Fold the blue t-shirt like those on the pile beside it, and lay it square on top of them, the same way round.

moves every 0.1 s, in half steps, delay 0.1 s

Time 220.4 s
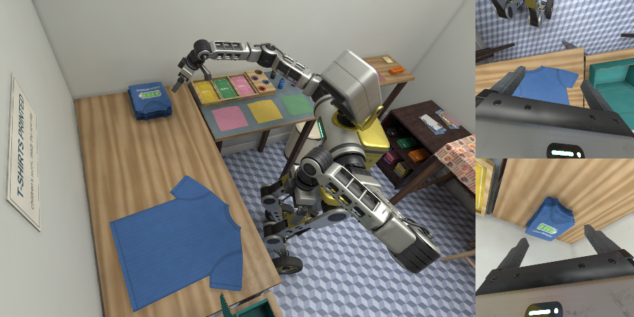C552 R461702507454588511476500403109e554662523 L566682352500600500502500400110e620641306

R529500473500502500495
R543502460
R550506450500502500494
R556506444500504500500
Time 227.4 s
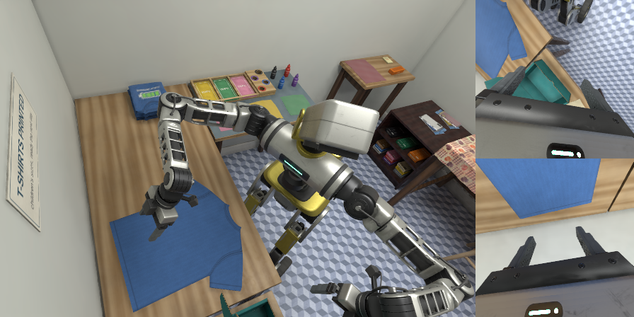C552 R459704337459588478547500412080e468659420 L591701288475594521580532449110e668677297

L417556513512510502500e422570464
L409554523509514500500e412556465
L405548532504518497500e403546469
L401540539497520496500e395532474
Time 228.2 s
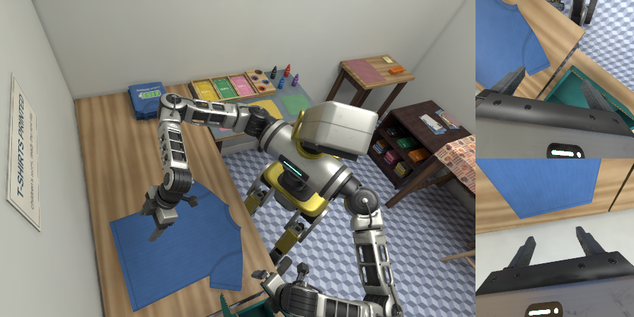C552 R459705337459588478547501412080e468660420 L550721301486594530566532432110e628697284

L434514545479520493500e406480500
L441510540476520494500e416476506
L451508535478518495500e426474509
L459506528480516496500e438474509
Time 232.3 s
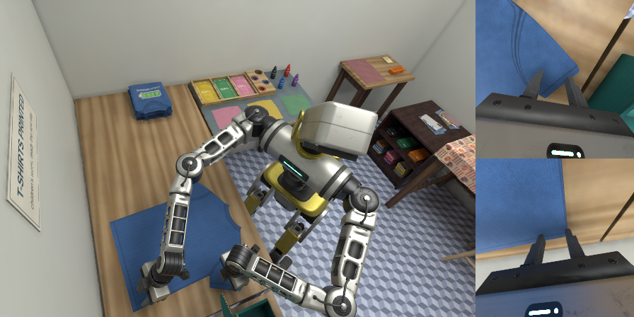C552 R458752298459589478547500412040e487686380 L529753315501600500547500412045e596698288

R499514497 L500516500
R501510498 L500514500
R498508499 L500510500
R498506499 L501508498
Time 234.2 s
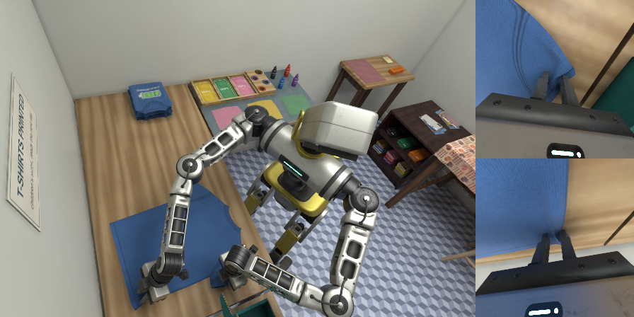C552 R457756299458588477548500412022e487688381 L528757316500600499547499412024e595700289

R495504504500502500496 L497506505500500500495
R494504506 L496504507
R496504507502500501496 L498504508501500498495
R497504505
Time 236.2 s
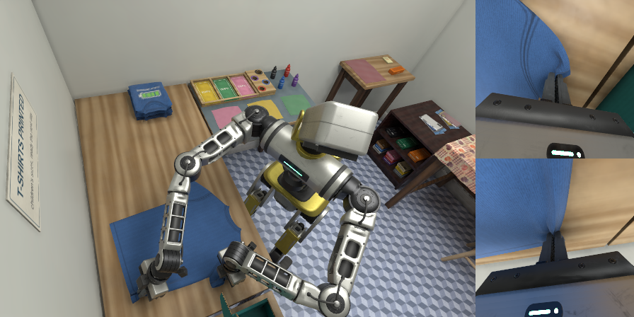C552 R456756301459588478548500412004e485688383 L527757319500600500547500412004e593700290

R496494503496496495500 L494478510496500500500
R496492503494496494500 L493472512495500502500
R495490504494496494500 L494468515495500502500
R495488504493496496500 L492466518496500500500
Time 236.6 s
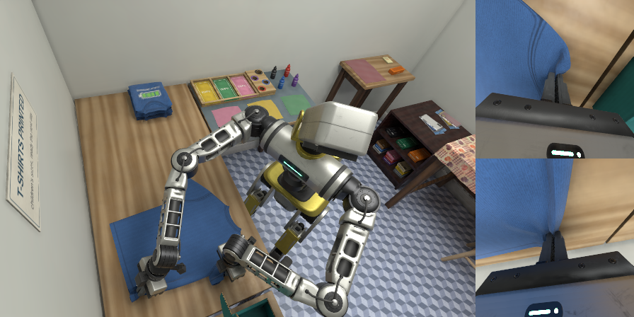C552 R455755302462589473550495413004e482687386 L526752321500600496547497412004e591698290

R497490505491496495500 L491466520494498499500
R496492507490496492500 L490466522493498501500
R496490507490494492500 L486466524493500501500
R495490509490494492500 L485468526494500499500
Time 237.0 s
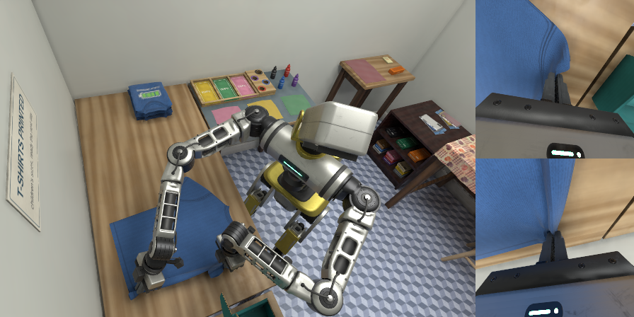C552 R454752303467588467552487416004e478686391 L524744326499600492548493412004e586695291

R495490509490494492500 L483468530493500501500
R494492510490494492500 L482470533491500500500e461464517
R496492511490494492500 L480474537491500500500e457450520
R495492513490494492500 L480480539493500501500e457454524
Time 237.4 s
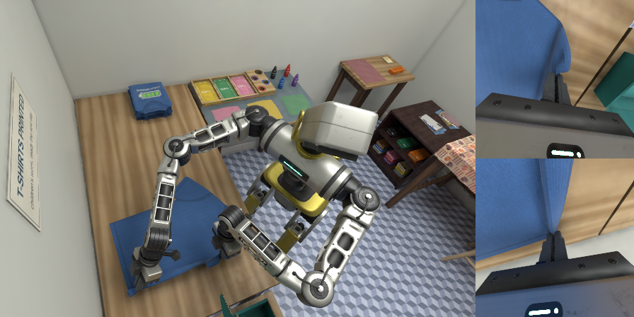C552 R453750305474587459555479419004e475686397 L520738332500599486547488413004e578690295

R496494511489492491500 L479486541493500501500e459470528
R493496512489492491500 L478490540490498501500
R493498512489494491500 L478496540490498501500e462480536
R494498510489494491500 L478504540493500501500e463474537
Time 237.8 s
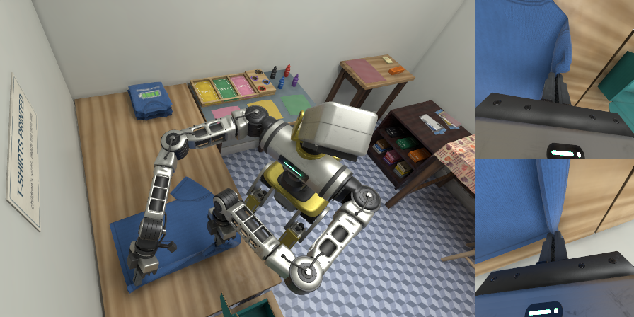C552 R452749308481585451557469424004e471687404 L515735341499598479548482414004e568683301

R494502510489494491500 L478510540493500501500
R493502512489494491500 L478514540493500501500
R493502512489494491500 L480516537492498502500
R495504509490494492500 L482520533490498501500
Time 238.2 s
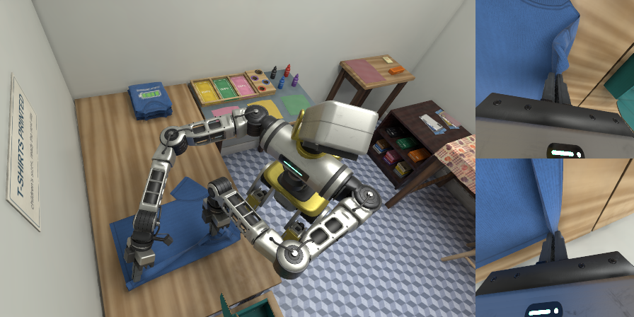C552 R451749311489582443558459430004e470688410 L510737350499597474549478416004e560679310

R495506509490494492500 L484526532493500501500
R495508509490496492500 L485528531493500501500
R492506510490496492500 L487528527493500501500
R496506507492496493500 L487528523493498501500
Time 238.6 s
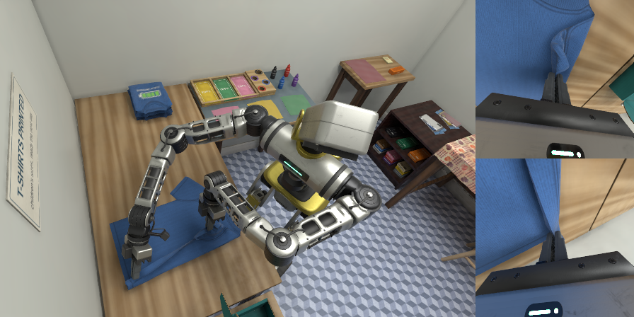C552 R450750313496578438558451435004e469691415 L507743356499595468549472417004e555682319

R495506504492496493500 L490528517495498502500
R495508504491496495500 L491528516495500502500
R495506504491496495500 L492526514496500500500
R499506506493496496500 L493524512496500500500
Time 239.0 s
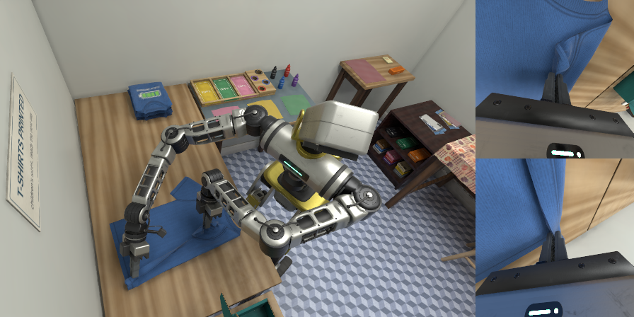C552 R449752314501574433558445440004e470694417 L505749360499593464550469419004e552684326

R500504504494496494500 L494522510496500500500
R501506503496498495500 L495518509496500500500
L497510505
L499504502499500502500
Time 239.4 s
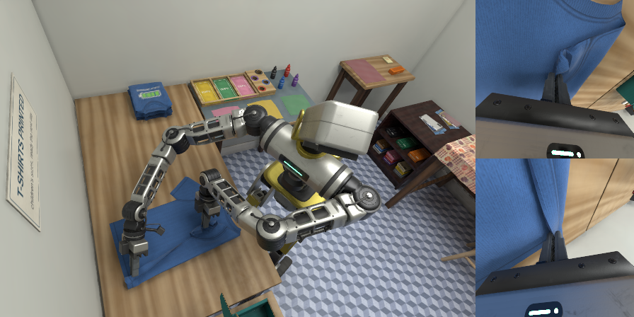C552 R448753315505571430557441443004e470697419 L503753362499592461550466420004e550687331

hold
hold
hold
R499500502 L498500503503500502500
R497500505502500501500 L496500507510500503500
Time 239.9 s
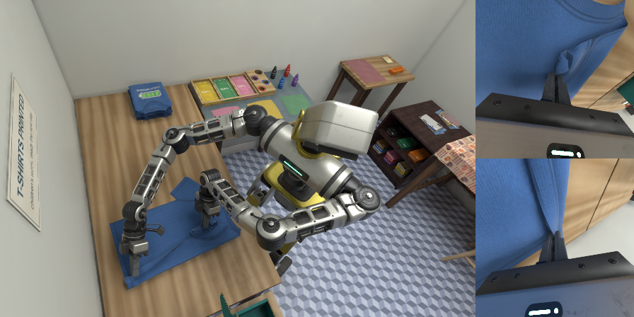C552 R448753315505571430557441443004e470697419 L503753362498592461550467420004e550687331

R496500507 L497500510511502504500
R496500507 L497500510510502506500
R496502507502502501500 L496500507509502505500
R497502505503502502500 L498502508509502505500
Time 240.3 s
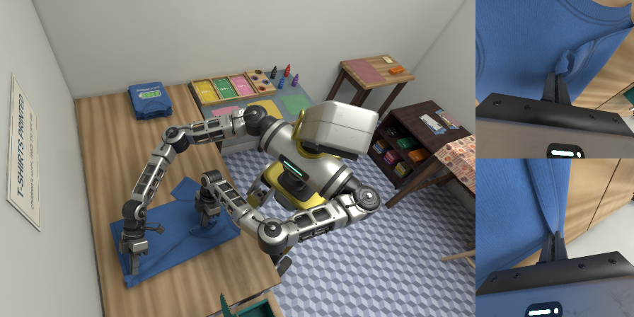C552 R448753316504572431557442443004e470697420 L502753364494595468551475417004e551687328

R497500505505502503500 L497502510510502506500
R496500507507504504500 L495500509510504506500
R496500507510504506500 L495500509510504506500
R498502508514506508514 L495500509510502506514
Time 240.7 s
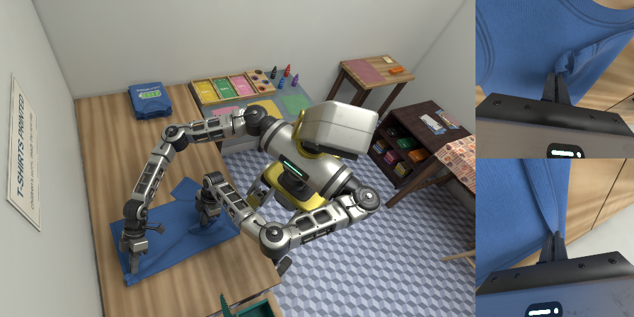C552 R447753317501575434557445439004e469695420 L502754366491596474550482415004e552688326

R497500505517508510505 L493500508510502506505
R496500507520508509500 L493500508510502506504e508512486
R493500508522510510505 L496500507510502506497
R495500509523512513518 L498500508511502504511
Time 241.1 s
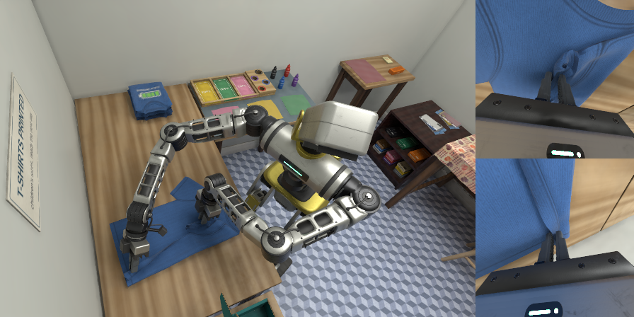C552 R446753319492583445557459429009e469691418 L500754368485597483549492413014e554689323

R496498507524510514500 L497500510510502506500
R496498511525510512511 L497502510510504506512
R494498510524512514500 L494502510510504506500
R495498509521510512500 L493500508509502505500
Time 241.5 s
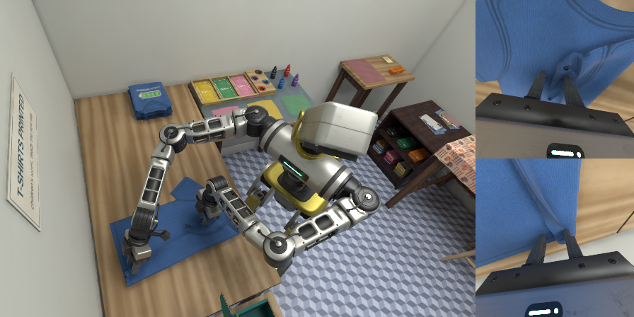C552 R445753321479590462554478418036e469687412 L500754370481598491547501412036e556691320

R498498503512506507500 L497500505505500503500
R499498502505502503500 L499500502
hold
hold
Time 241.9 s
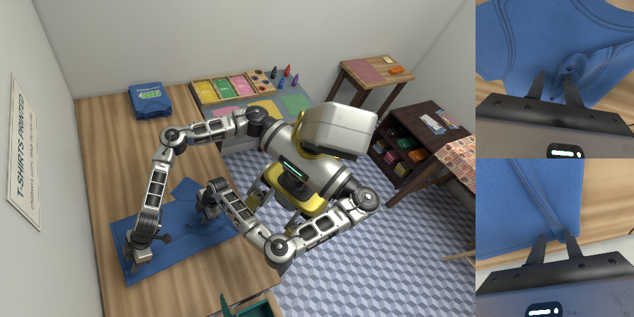C552 R445753322474592471551488415036e470685408 L499754371479598494546505412036e556692319

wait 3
R498502503503502502500 L499500506503502502500
R495502509509504505500 L496500511505502503500
R493502512512506507500 L494500515507502504500
R493502512513506505500 L493500517507502504500
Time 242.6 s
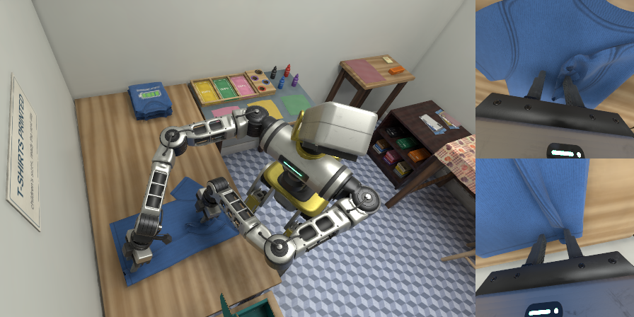C552 R444753323471592475550492414036e470685407 L498754372478597497546508411036e557692319

R492502514512506507500 L494500515505502503500
R492500514512506507500 L494500515505502503500
R493500512510506506500 L493500517505500503500
R493500512510504506500 L493500517505500503500
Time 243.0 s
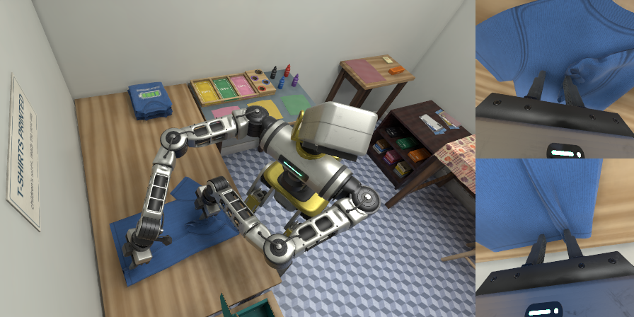C552 R442753326466593484547501412036e471684404 L497754375476597501544512411036e557693319

R495502513509504505500 L493498517505502503500
R493500512507504504500 L495498518505502503500
R492500514505502503500 L495500518506502501500
R492500514505502503500 L494500519505500503500
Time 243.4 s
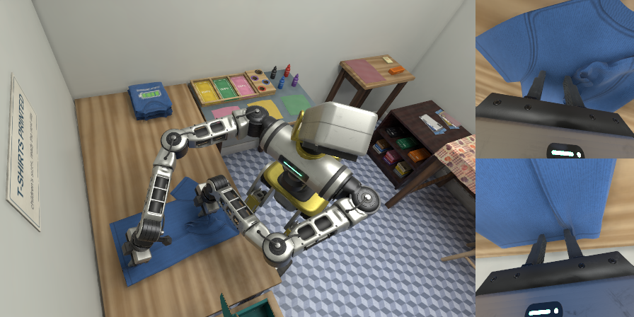C552 R441753328462592491543509410036e472683402 L496753379474596505543516411036e556694321

R492500514 L494500519505500503500
R493500512503502502500 L492500518503502502500
R492500514 L492500518503502502500
R493500512 L494498519503500502500
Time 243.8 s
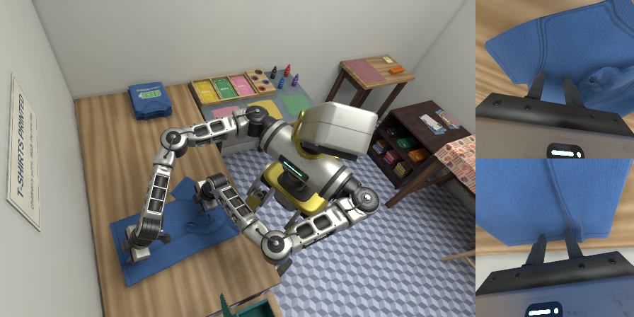C552 R439753332460592494542513410036e471683403 L494754384472596509542521412036e555695323

R492498514 L493500517503500502500
R492498514e495490509 L491500516503500502500
R495492513 L492494514503502502500
R497484514 L495486513503502502500
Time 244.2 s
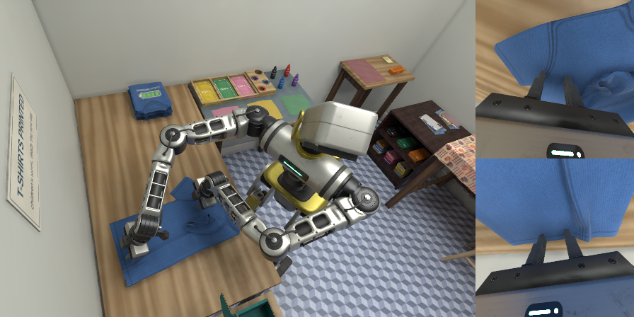C552 R438753335460592495542513410036e470682405 L492753387471595512542523412036e554695325

R497474517 L493476512
R497464517 L493466512502500501500
R497456517 L494458510503500502500e496490503
R498456512 L495458509
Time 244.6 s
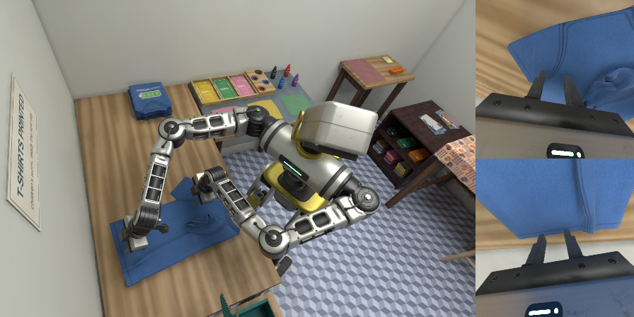C552 R437747338460592494542513410036e469678410 L491747390470594514541526412036e553693327

R498472508 L497474505
hold
R500500500
hold
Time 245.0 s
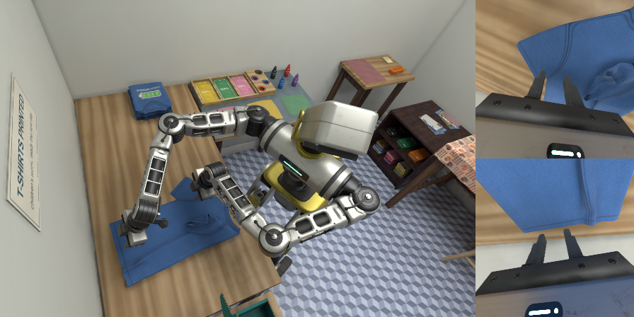C552 R437742340461592494542513410036e468675412 L491743391470594515541527413036e553692327

L502500497500500500490
L515502474501500498500
L528502449500500496490
R500500500 L536504440498500495500
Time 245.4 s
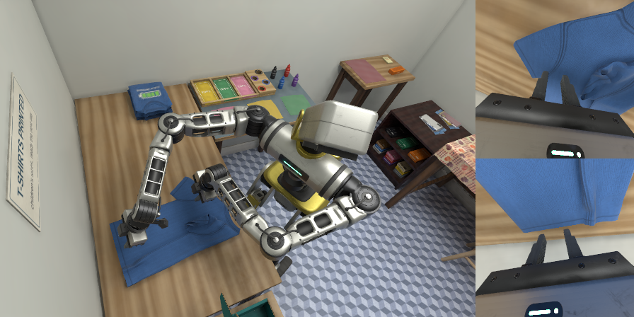C552 R437742340461592495542513410036e468675412 L493743387470594515541526413016e554692325

L536504444498500495494
L532506447498500495500
L529506448498498495500
L529506452499498493500
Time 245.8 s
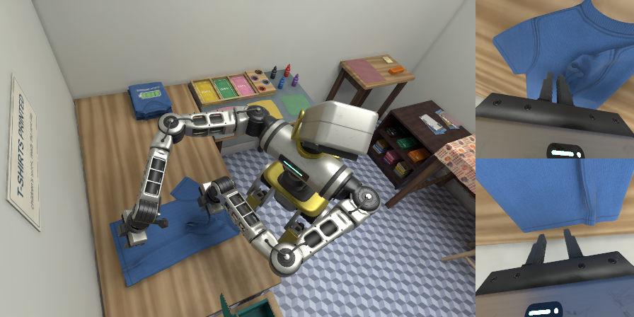C552 R437742340460592495542513410036e468675412 L500744375474595514542524412009e560692313

L530508459499500493497
L526510462500500491500
L523514462499500490495
L520518463499500490500
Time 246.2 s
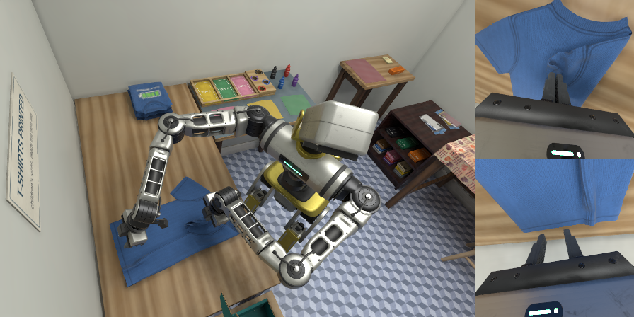C552 R437742340460592495542513410036e468675412 L506746366479597514544522413000e566692306

L520520468499500490500
L515520476499500490500
L509520484500498491500
L503520490
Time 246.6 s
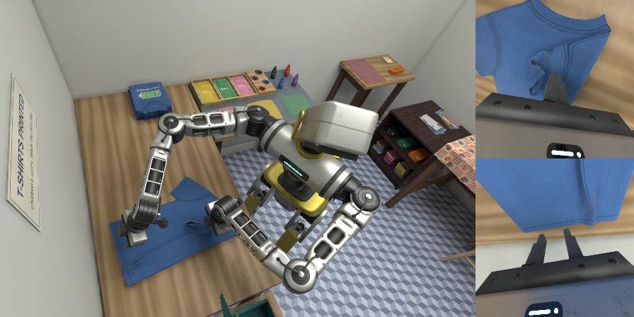C552 R437742340460592495542513410036e468675412 L510750360486598513545518413000e569693303

L500518496499500497500
L500516500
L501516503
L501512503
